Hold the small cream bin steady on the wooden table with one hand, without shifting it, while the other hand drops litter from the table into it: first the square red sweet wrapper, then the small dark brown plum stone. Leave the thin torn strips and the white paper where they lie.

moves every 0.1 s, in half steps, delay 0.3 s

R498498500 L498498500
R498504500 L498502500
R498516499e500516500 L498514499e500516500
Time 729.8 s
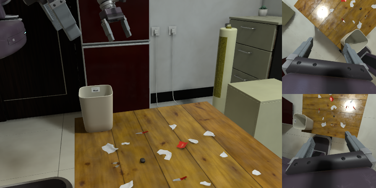C522 R457515394531590531553511416094e398412396 L477540521536590475433506426094e415436515

R498530499e498534500 L498532499e500534498
R498544499e500544500 L498544499e500546500
R498552500e507546496 L498552500e505550503
R498548500e505544497 L498548500e502546501
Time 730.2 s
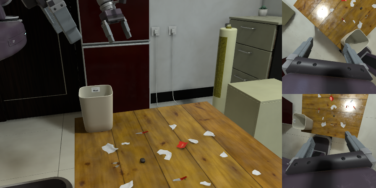C522 R457517394531590531553511416094e398413395 L477541521536590475433506426094e415437516

R498542500e502542500 L498542500e500544500
R498540499e500542500 L498540500e500542500
R498540499e498544500 L498538499e500542500
R498540500e498544500 L500538498e500542498
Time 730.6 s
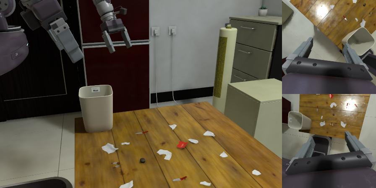C522 R457528394531590531553511416094e399422395 L477553521536590475433506426094e415447516

R498538500e497542503 L498536499e498540499
R498528499e489538505 L498528500e495534497
Re491522504 L498512500
hold
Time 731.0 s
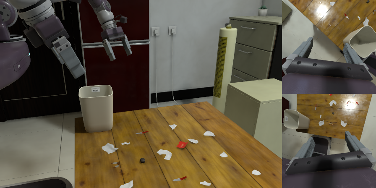C522 R457537394531590531553511416094e399432395 L477562521536590475433506426094e415456516

hold
hold
hold
R517516510500498498500 L490502492500504498500
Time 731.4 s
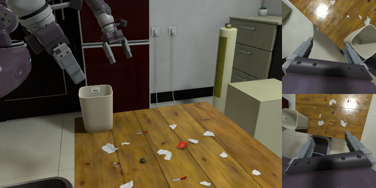C522 R457540394531590531553511416094e397437396 L477564521536590475433506426094e414461515

R537534524501496496500 L481504484500508498500
R554550534501494496500 L476506477498512499500
R566558539501492496500 L468508471498514499500
R571564544500490494500 L463508468497516497500
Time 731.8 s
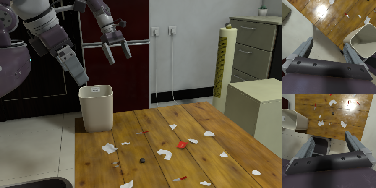C522 R460542395531590532554510417094e400437395 L475565520536590474432506427094e414461515

R571564544502492491500 L458510463495518497486
R571564544502492491500 L455510462495520497500
R573564543500492492500 L455510462495520497487
R573564545500492492500 L455512462495520497500
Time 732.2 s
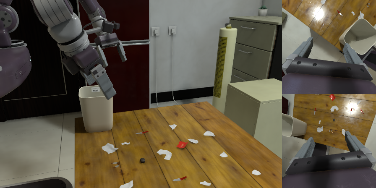C522 R474556404531589534560509420094e417444392 L469567514534589469424507435089e412460514

R573564545502492491500 L455512462495520497487
R573562543502492491500 L456510464496518499500
R575562543502492491500 L456510464494518500486
R575564543502492493500 L455510462494520500500
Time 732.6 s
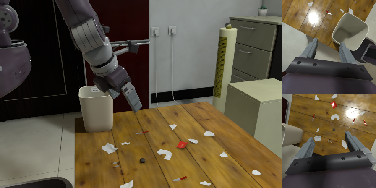C522 R490570413533587536565507424094e435457394 L459570506531587462416507447054e409460513

R573564545500492494500 L455512462496520499500
R573564545500492492500 L457510461495520497500
R575564545502492491500 L455510462494520500500
R575564543502492491500 L456510464496520499500
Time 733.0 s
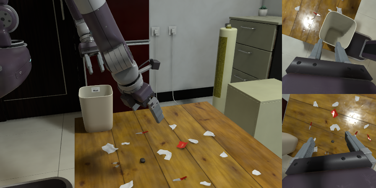C522 R506584423533586540570506429094e449473398 L450572498526585455409506459040e407461512

R575562543502492491500 L456510466496518499500
R572560541502492491500 L462508471496516499500
R568558540500494492500 L469508475496514499500
R554546532500496494500 L476506479496510501500
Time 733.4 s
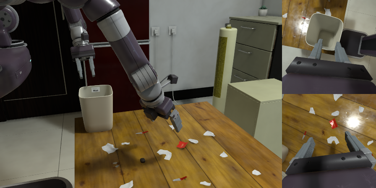C522 R519597431534584542574504433094e460491404 L442574491521584449405506471040e406462510

R536530522500496494500 L482502486498506500500
R521514511 L488500493498504500500
hold
hold
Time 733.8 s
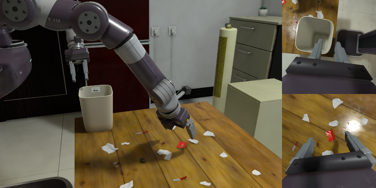C522 R534610440534583545578501438094e467510408 L435576485516582445402506480040e405463509

hold
hold
hold
R500494498 L498498499
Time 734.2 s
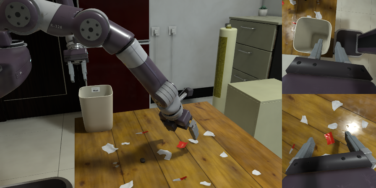C522 R536611441535582545579500438094e467514408 L434576485515582444402506482040e406463509

hold
hold
R498498500
hold
R499502502500500500480 L498502499
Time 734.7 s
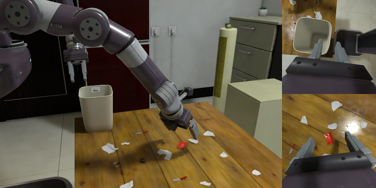C522 R536611441536582545579500438094e467514408 L434576485515582444402506481040e405463509

R502518510 L498520486
R506536517502500500468 L501540473502498500500
R506546515 L504546468
R502544510 L503542470
R501532504 L502532477
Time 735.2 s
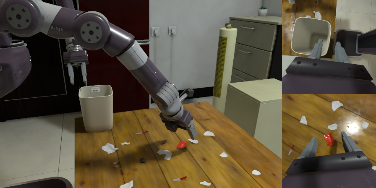C522 R537613442535582545579500438059e467516409 L434579483515582444402506481040e407465508

R499520502 L500522484500498498476
R498512500 L500510492
R498510500
L500500500500500500500
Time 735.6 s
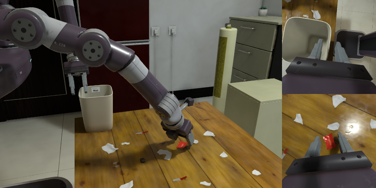C522 R538622444535582545579500438053e467527410 L435588477516582445402506481040e411472505

hold
L498498500
R498498499500500500460 L498498500500500500484
R498498499500500500460
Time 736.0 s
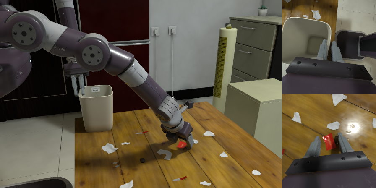C522 R538624444536582546579500438053e466530410 L436589476516582445402506480016e411474504

R498498499500500500460
R498498500500500500492
hold
R498498500500500500495
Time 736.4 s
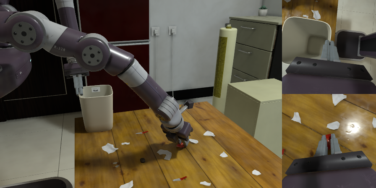C522 R538624444536582545579500438002e466530410 L436589477516582445402506480003e412474505

hold
hold
R496492499
R495470495
